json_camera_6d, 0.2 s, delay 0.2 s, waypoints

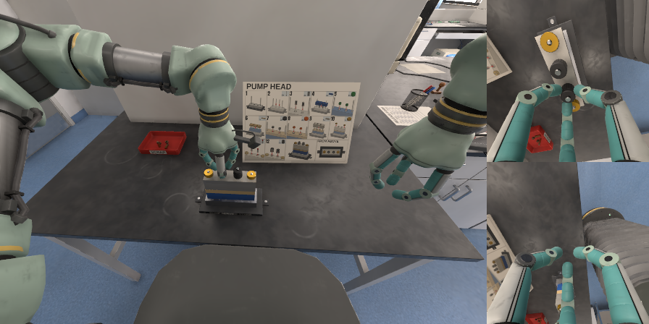R 306 48 365, 0 70 71, -68 52 -51, 21, tips 0 -18 147, 16 10 146, -16 9 147. L -59 17 477, 0 70 71, 16 70 -70, 22, tips 0 19 147, 17 -10 147, -16 -10 147. Base. Head 3 45. Camera 1332, 0 -70 -71
{"right": {"position": [0.306, 0.048, 0.365], "rotation": [0.730, 0.484, -0.483, -0.683, 0.520, -0.513], "gripper": 0.021, "thumb": [0.000, -0.018, 0.147], "index": [0.016, 0.010, 0.146], "middle": [-0.016, 0.009, 0.147]}, "left": {"position": [-0.059, 0.017, 0.477], "rotation": [0.987, -0.113, 0.111, 0.158, 0.701, -0.696], "gripper": 0.022, "thumb": [0.000, 0.019, 0.147], "index": [0.017, -0.010, 0.147], "middle": [-0.016, -0.010, 0.147]}, "base": [0.000, 0.000, 0.000], "head": [0.053, 0.785]}

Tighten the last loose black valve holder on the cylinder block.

{"right": {"position": [0.306, 0.048, 0.365], "rotation": [0.730, 0.483, -0.484, -0.683, 0.521, -0.512], "gripper": 0.020, "thumb": [0.000, -0.018, 0.146], "index": [0.016, 0.010, 0.146], "middle": [-0.016, 0.008, 0.146]}, "left": {"position": [-0.058, 0.010, 0.470], "rotation": [0.464, -0.627, 0.626, 0.886, 0.329, -0.326], "gripper": 0.031, "thumb": [0.000, 0.023, 0.147], "index": [0.021, -0.012, 0.146], "middle": [-0.020, -0.012, 0.147]}, "base": [0.000, 0.000, 0.000], "head": [0.053, 0.786]}
